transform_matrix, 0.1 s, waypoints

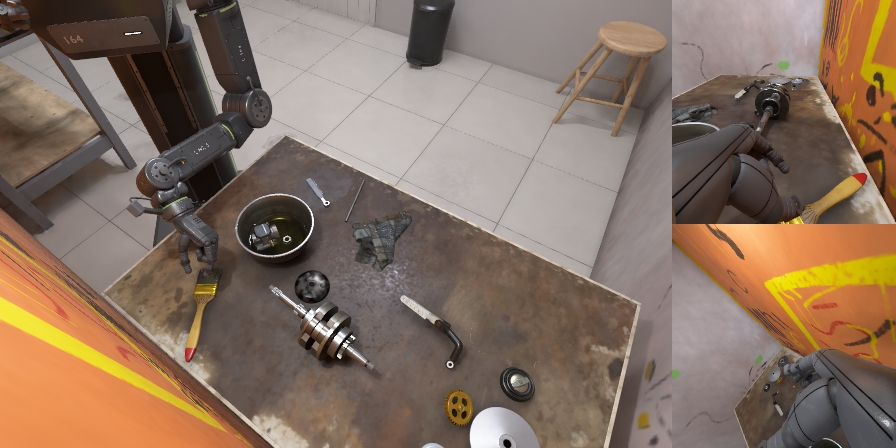R 471 96 619, -5 95 -31, 92 -8 -39, 81, tips 13 -10 103, 18 89 104, 3 89 105, -11 90 102, -24 88 86. L 532 109 93, 59 -24 -77, -37 -93 1, 15, tips 12 -20 104, 13 -59 105, 5 -36 62, -8 -34 55, -18 -32 51. Camera 945 339 753, -58 9 -81, 17 98 -2
right matrix: 0.397 0.916 -0.050 0.471 0.302 -0.079 0.950 0.096 0.867 -0.392 -0.308 0.619; gripper: 0.081; thumb: 0.013 -0.010 0.103; index: 0.018 0.089 0.104; middle: 0.003 0.089 0.105; ring: -0.011 0.090 0.102; little: -0.024 0.088 0.086
left matrix: 0.720 -0.367 0.589 0.532 -0.276 -0.930 -0.242 0.109 0.637 0.012 -0.771 0.093; gripper: 0.015; thumb: 0.012 -0.020 0.104; index: 0.013 -0.059 0.105; middle: 0.005 -0.036 0.062; ring: -0.008 -0.034 0.055; little: -0.018 -0.032 0.051

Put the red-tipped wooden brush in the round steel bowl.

right matrix: 0.396 0.917 -0.049 0.472 0.302 -0.079 0.950 0.097 0.867 -0.391 -0.308 0.619
left matrix: 0.728 -0.343 0.593 0.539 -0.266 -0.939 -0.216 0.102 0.631 -0.001 -0.776 0.079; gripper: 0.016; index: 0.012 -0.059 0.105; little: -0.017 -0.032 0.051
